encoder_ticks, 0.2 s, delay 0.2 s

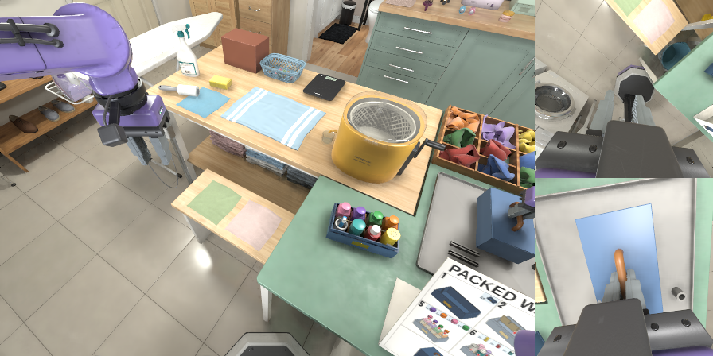R joints 99 55 3 34 9 -57 -9, 482 -744 108, 21 -12 -97, -48 -88 0, 11. L joints 161 35 30 109 -15 -88 63, 451 219 393, 0 0 -100, 0 -100 0, 31. Torso joints 831. Base. Head 0 52. Camera 126 -1 740, 62 0 -79, 0 -100 0
3174,2676,2086,2434,2154,1399,1950,11,3876,2447,2389,3291,1874,1043,2761,31,831,0,0,2048,2048,2640

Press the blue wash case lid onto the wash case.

3262,2680,2039,2480,2123,1392,1968,0,3877,2447,2388,3291,1873,1043,2761,31,831,0,0,2048,2049,2640
